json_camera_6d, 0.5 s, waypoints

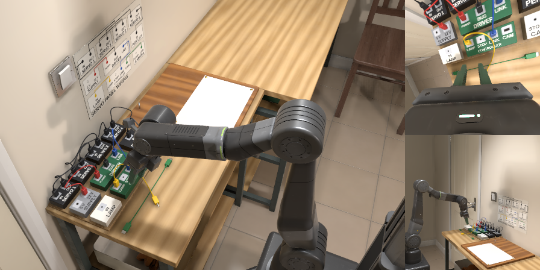R -191 119 1176, -35 66 66, 56 -41 72, 27. Base. Camera 1045, 1 -69 -72
{"arm": {"position": [-0.191, 0.119, 1.176], "rotation": [-0.748, -0.623, 0.226, 0.560, -0.412, 0.719], "gripper": 0.027}, "base": [0.000, 0.000, 0.000]}

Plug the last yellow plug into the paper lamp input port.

{"arm": {"position": [-0.169, 0.121, 1.191], "rotation": [-0.606, -0.344, 0.717, 0.795, -0.234, 0.560], "gripper": 0.027}, "base": [0.000, 0.000, 0.000]}
